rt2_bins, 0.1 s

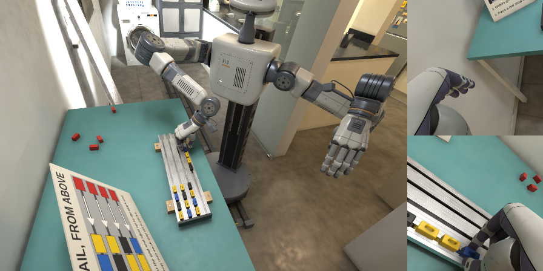R 474 -22 42, 0 0 -100, 75 -66 0, 2, tips 15 34 124, 16 56 125, 7 45 63, -10 43 56, -22 42 51. L 406 464 240, 0 0 -100, -100 0 0, 96, tips 15 12 123, 21 -106 124, 4 -106 125, -13 -107 122, -28 -104 102. Base. Camera 973 347 663, -66 -37 -66, -54 84 7

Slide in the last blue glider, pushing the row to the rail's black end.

0 138 140 127 128 128 128 254 128 128 128 128 128 128 128 128 128 128 128 128 128 128 128 128 128 128 128 128 128 0 128 128 128 128 128 128 128 128 128 128 128 128 128 128 128 128 128 128
